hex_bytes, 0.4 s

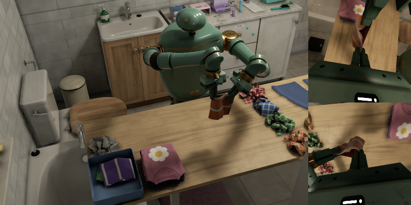R 213 921 1195, 4 100 -6, -91 1 -42, 3. L 289 952 1217, -60 78 -15, -25 -1 97, 4. Base. Camera 1243, -4 62 79, 100 7 0

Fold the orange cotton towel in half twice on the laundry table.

800800800800800800F578358078228087D37FBF44800800800
